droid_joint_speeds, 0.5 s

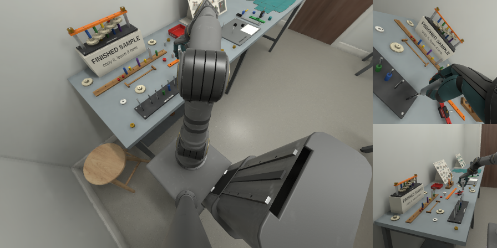R joints 60 3 8 99 35 59 -69, 382 -269 157, 0 0 -100, 100 5 0, 11, tips 13 29 104, 20 53 105, 5 52 105. Torso joints 420. Base. Camera -18 113 552, 31 -32 -90, -72 -69 0

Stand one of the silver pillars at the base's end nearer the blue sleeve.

[0.00, -0.01, 0.00, 0.01, -0.01, -0.01, 0.00, 1.00, 0.000, 0.002, -0.001, 0.000, 0.000, 0.000, 0.000, 0.000, 0.000, 0.000, 0.000, 0.000, 0.000]
